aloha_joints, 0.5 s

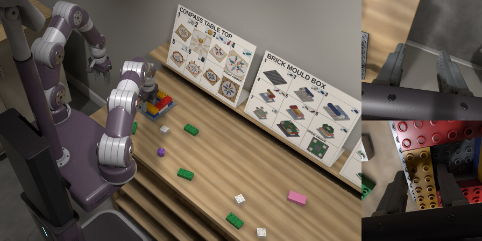R joints -35 61 20 54 2 44 122, 482 114 42, -1 2 -100, 100 4 -1, 45. L joints 22 20 35 98 0 27 -11, 394 322 132, 0 0 -100, -19 98 0, 48. Torso joints 805. Base. Camera -408 -893 1448, 49 44 -75, 68 -73 2
[0.378, 0.347, 0.607, 1.712, 0.002, 0.478, -0.187, 0.52, -0.612, 1.072, 0.342, 0.950, 0.031, 0.773, 2.123, 0.48, 0.805, 0.000, 0.000, 0.000]

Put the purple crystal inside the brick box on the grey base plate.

[0.378, 0.347, 0.608, 1.713, 0.003, 0.477, -0.187, 0.52, -0.611, 1.048, 0.341, 0.964, 0.032, 0.784, 2.122, 0.48, 0.805, 0.000, 0.000, 0.000]
